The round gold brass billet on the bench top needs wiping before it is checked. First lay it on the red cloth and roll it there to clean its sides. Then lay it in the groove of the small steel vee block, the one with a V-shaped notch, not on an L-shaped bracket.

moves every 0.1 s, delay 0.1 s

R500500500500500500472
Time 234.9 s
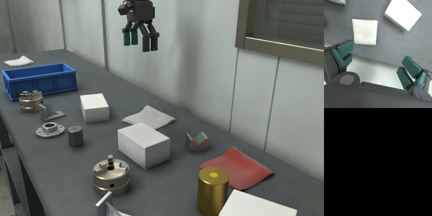C522 R484546500500600501443499582112e405442422

R502501493500497500500
R505503482500493500500
R509504470500488500500
R513506461500484500500
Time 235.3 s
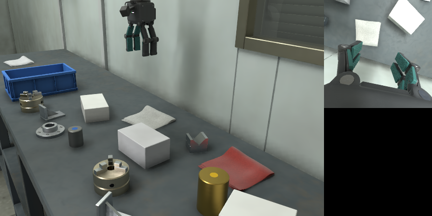C522 R485547495500600501437500578084e407441420

R514507456500482500500
R514508455500482500500
R514507456500482500500
R514507456499481500500
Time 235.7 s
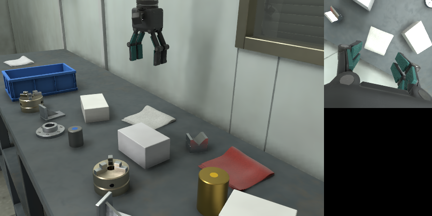C522 R492551477500600501419500558084e413440404

R513508456499481500500
R513508456500482501500
R513508456500482501500
R514507455500482500500e512508459
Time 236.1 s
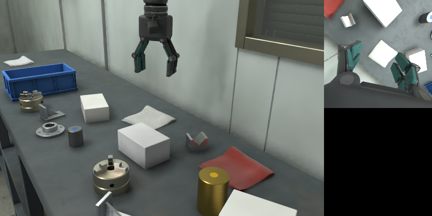C522 R498554458500600501406499533084e419441388

R514507456499482500500e511509459
R514507457499482500500
R514507457500482500500
R513507457500482500500
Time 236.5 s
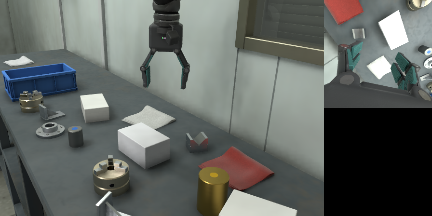C522 R505557439500600501400500506084e424445370

R513507456500482500500
R514508456499482500500
R514508456499482500500
R514507456500482500500
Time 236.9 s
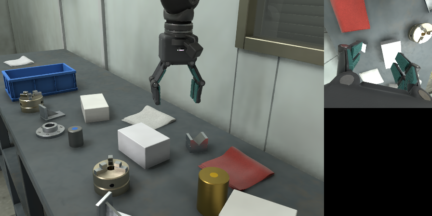C522 R512561420500600500402500479084e427451353

R513506456500482500500e503518462
R513507456500481500500e503520463
R513509457500481500500e502519466
R514509457499482500500e501518469
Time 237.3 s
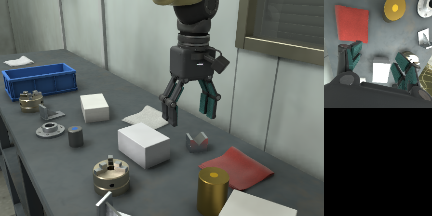C522 R518564400500600501412500452084e429459337

R514509457499482500500e501519471
R513510457500482500500e500520471
R512511459500483500500e499520474
R511510464500485499500e500518478
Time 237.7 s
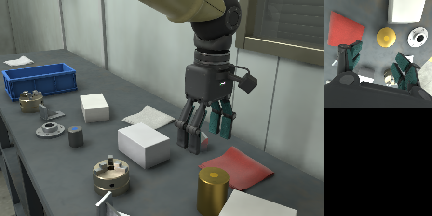C522 R525569382499600501429500430084e430467324

R509508472499488499500e500514484
R506505480499492500500
R503503489500495500500
R501501496
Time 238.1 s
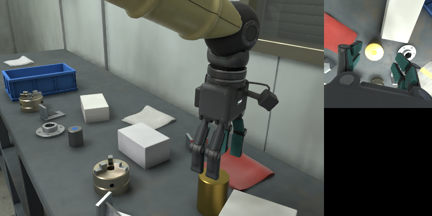C522 R529572370500600500441500419084e430474316

hold
hold
hold
hold
hold
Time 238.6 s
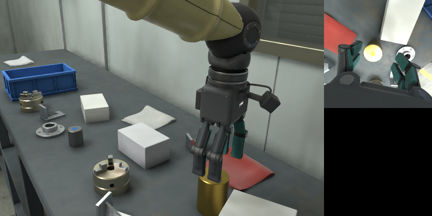C522 R529572370500600501442501419084e430475315

R499498502
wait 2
R499499500
hold
R499499500499501500500
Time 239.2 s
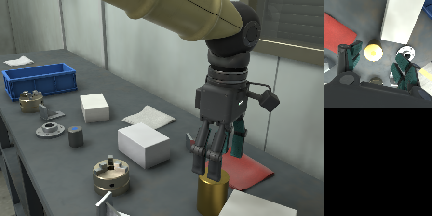C522 R529572370500600501442501419084e429474315

R499500501499505500500
R499501503500509500500
R499501503500514500500
R499501503500517500500
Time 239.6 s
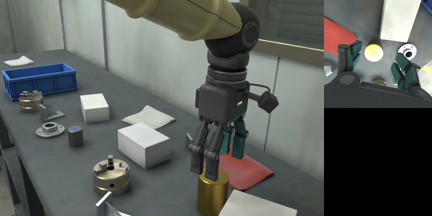C522 R529573371500600500434500425084e430473316

R499500504500518499500
R499501503500518499500
R498501503500518500500
R499501503500518500500e501496507
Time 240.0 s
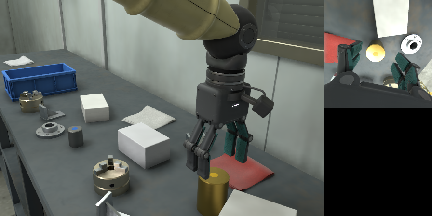C522 R528573372500600500416500445084e430470320

R499501504500518500500
R498501503499517500500
R498501503499517500500
R499503504500518500500
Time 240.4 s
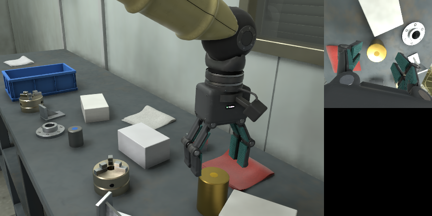C522 R528574373500600500405500470084e430468324

R499510503500517499500
R499518502500514500500
R499524502500508500500e508509503
R499526501
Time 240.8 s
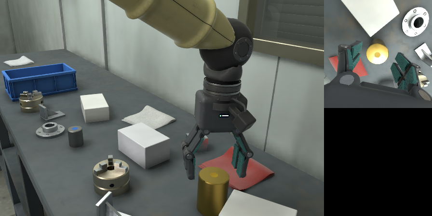C522 R528580374500600500400500492084e431467328

R499520500
R499512500
R500504501
hold
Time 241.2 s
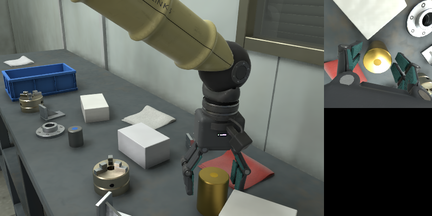C522 R528588374500600500400500493084e434470328

hold
R499499500500500500460
R499499500500500500460
R499499500500500500460
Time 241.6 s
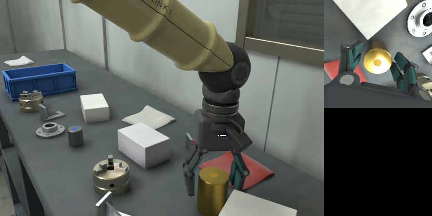C522 R528588374500600500400500493071e434471328

R499500500500500500460
R499500500500500500490
R499500501500500500490
R499500501500500500490
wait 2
R502500502
R506500505
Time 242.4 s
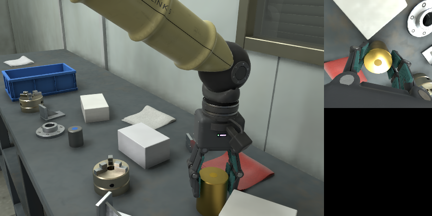C522 R528588374500600500400500493058e434471328

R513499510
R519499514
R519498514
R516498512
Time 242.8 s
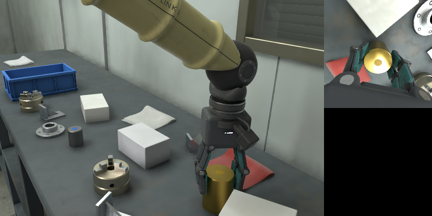C522 R532588377500600500400500493058e437473333

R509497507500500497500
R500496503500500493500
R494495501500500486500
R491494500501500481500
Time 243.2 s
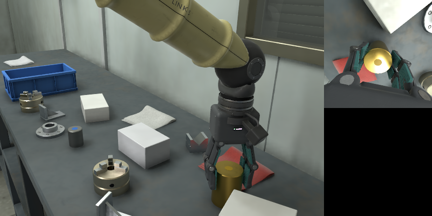C522 R536588380503600500400503493058e438473336

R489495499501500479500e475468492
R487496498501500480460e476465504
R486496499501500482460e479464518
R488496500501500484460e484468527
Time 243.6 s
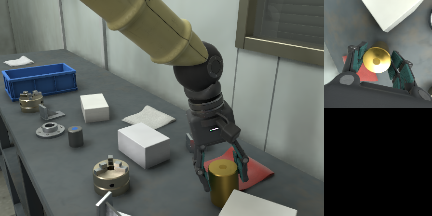C522 R533586380531595502405531493064e429460335

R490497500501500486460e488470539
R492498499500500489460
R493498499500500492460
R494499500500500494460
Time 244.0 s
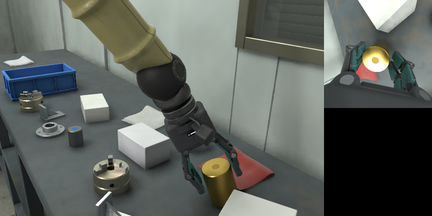C522 R529586380550587504413550494069e424447351

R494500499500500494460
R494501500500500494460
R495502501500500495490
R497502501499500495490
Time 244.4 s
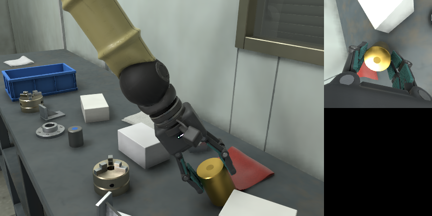C522 R527585379558582505419558494061e421443384

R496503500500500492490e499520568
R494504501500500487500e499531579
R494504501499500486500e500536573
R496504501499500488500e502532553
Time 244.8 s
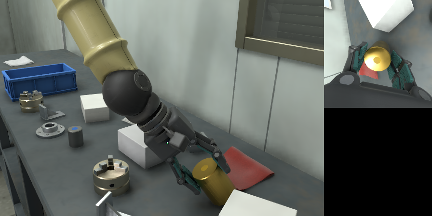C522 R524586379568573507427568496061e419451415

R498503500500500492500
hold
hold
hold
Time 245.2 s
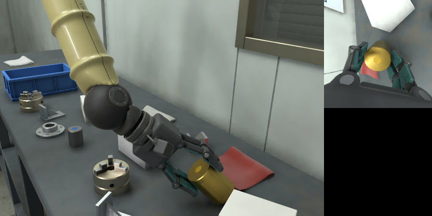C522 R522587380576564506436576495060e419460430

hold
R500500500500500500500
hold
hold
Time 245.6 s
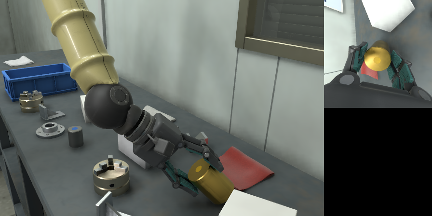C522 R522587380576565506435576495060e419459430

hold
R501500500500500500540
R500500500500500500540
R500500500500500500540
R500500500500500500540
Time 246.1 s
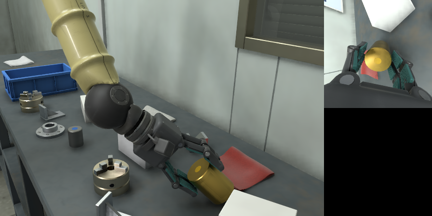C522 R522587380576565506435576495072e419459430

hold
hold
hold
hold
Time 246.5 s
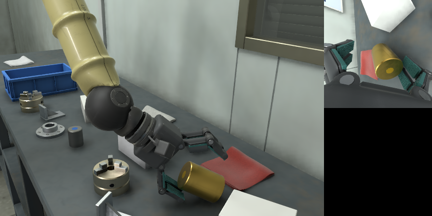C522 R522588380576565506436576495112e419460430

R499499500
R500502500500501500500
R498504499
R496503500
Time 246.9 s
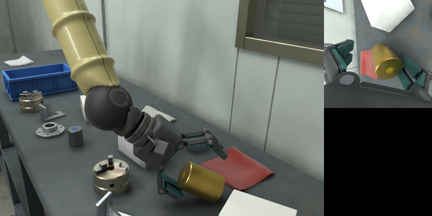C522 R522588379576565506436576495112e420461430

R493502500
R490499500
R487497500500500500500
R486495500
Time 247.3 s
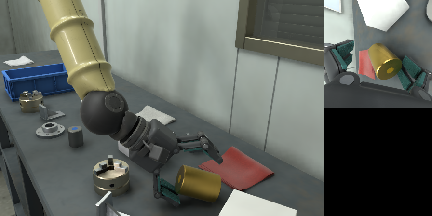C522 R520590379576564506436577496112e420462432

R487493499500500503500
R491488499500500511500
R495488499500500516500
R498488498499500517500
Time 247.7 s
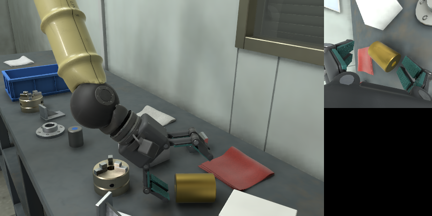C522 R515587379572569506431573495112e416455428

R499491499499500516500e492458415
R498496498499501513500e497469406
R497503497500501510500
R499503498500500507500
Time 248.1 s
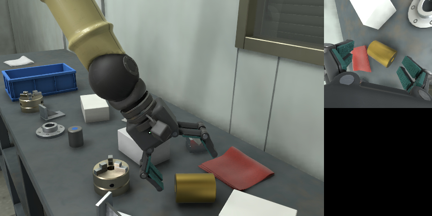C522 R514583379556583504417556494112e414438396

R503497501e500502406
R505494503500500502500e499508423
R503496502500500502500e501511441
R501500500500500504500e502513454
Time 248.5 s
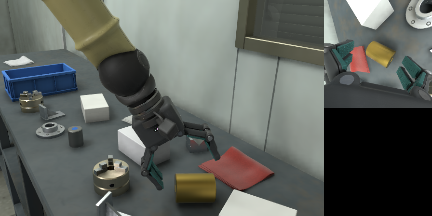C522 R515582379551586503414551494112e415438357

R500500501500500505500e502514460
R501501502500500509500e505522453
R503501501500500514500e511529455
R504503501500500518500
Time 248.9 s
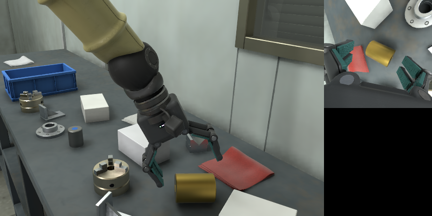C522 R516582379543590503410544494112e416445337

R505503502499500519500
R505502502499500518500
R505500502499500517500
R504500501500500515500
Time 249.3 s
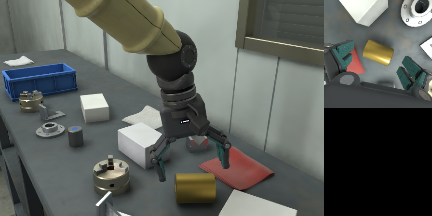C522 R518583379518598501402518493112e424458325

R503501501500500512500
R502500501500500507500
hold
hold
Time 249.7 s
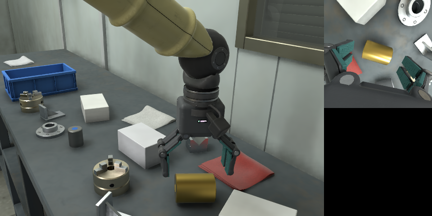C522 R520583379500600500400500493112e430466326

R499499500
hold
hold
R499505505500502500486
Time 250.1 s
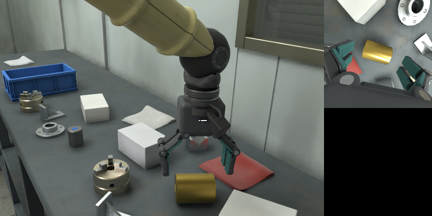C522 R520583379500600500400500493112e430466326

R498513508500503500500
R498523506499502500500
R499529502
R499523500
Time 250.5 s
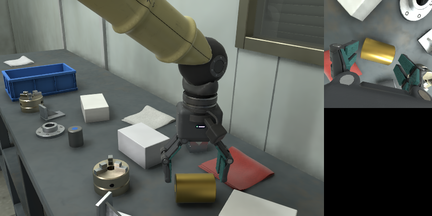C522 R519589381500600500400500496098e432467329

R500513500
hold
hold
hold
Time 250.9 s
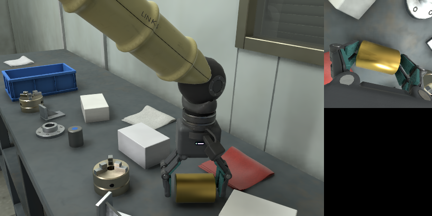C522 R519596381500600500400500496098e435470331

hold
R499500500500500500460
R499500500500500500460
R499499501500500499460
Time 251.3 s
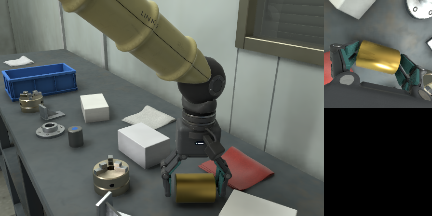C522 R519596381500600500400500496093e434470331

R499499501500500499490
R499499501500500500490
R499499501500500500490
hold
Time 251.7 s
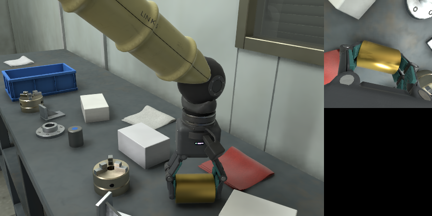C522 R519596381500600500400500496080e434470331

hold
R500498501
R500492501
R501485501
R505476504500497500500
R510470509500494499500
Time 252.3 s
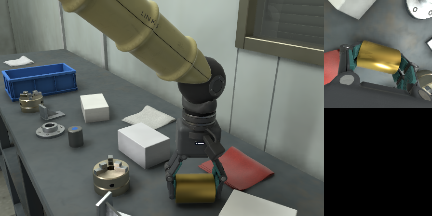C522 R520595381499600500400499496080e434469330

R519470515500489499500e506505505
R525479520500485500500
R529487522500483499500
R529491522500483499500
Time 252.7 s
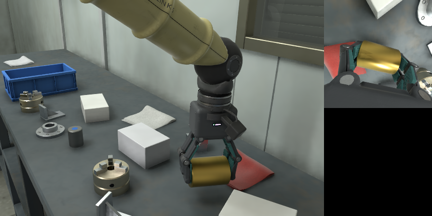C522 R528587386499600500402499480080e436471334

R529489521500483499500
R528489521500484499500
R525490519500485499500
R521493516500487499500
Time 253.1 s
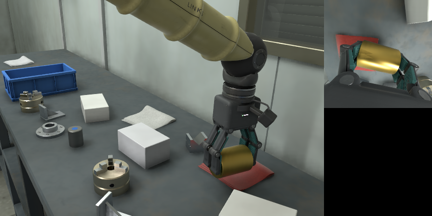C522 R542586394499600500410499456080e443479344

R517496512500490498500
R512498508500493499500
R506497504500496499500
hold
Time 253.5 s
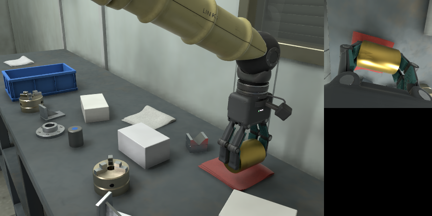C522 R550587400499600500418499443080e448485351

hold
hold
hold
hold
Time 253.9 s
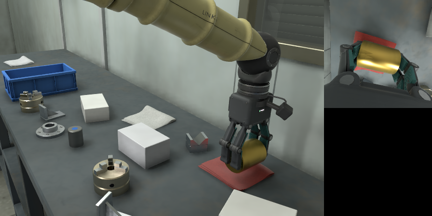C522 R550587400500600500419500442080e449486351

hold
R498492498
R498491499
R497491500
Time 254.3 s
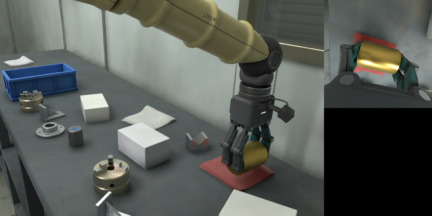C522 R551588399500600500419500442080e449487351

hold
hold
R497499501
R498507500
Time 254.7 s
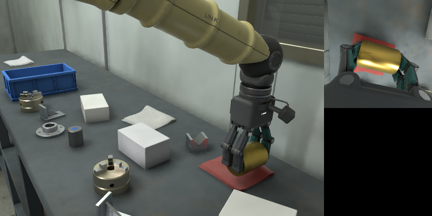C522 R551588399500600500419500442080e448486351

R498511500
R498506501
R498501500
R498498500
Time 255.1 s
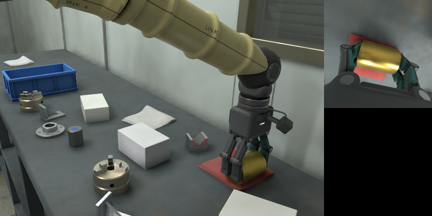C522 R551595399500600500419500442080e450489352

hold
hold
R499498499
hold
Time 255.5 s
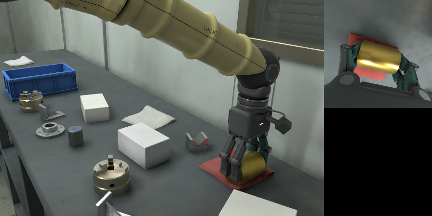C522 R550595399500600499419499442080e450490352

hold
hold
R499493500500500500500
hold
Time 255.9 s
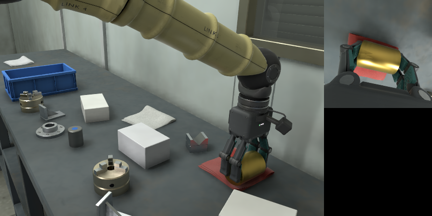C522 R550595399499600500419499442080e450491352

hold
R499493501
R498492501500500500500
hold
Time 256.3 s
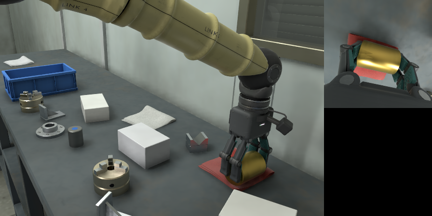C522 R550595399498600500419498442080e450491352

hold
hold
R498492501
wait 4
R498497501500500500514
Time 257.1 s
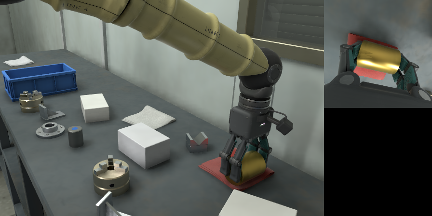C522 R550595399498600500419498442080e450491352

R498497501500500500512
R498497500
hold
hold
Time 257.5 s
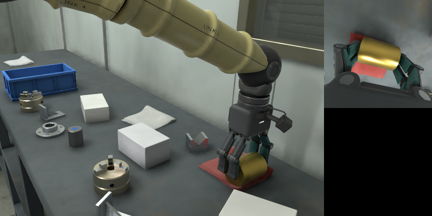C522 R550594399498600500419498442092e450490352

hold
R500496500500500499500
R501491498500500498500
R504484493500500498500
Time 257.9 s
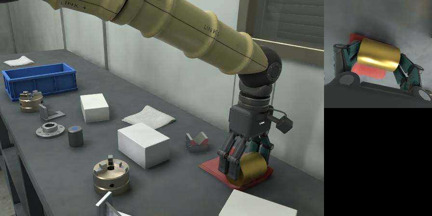C522 R550593399499600500419499442092e450490352

R506476488
R508474485
R509480484
R506491488
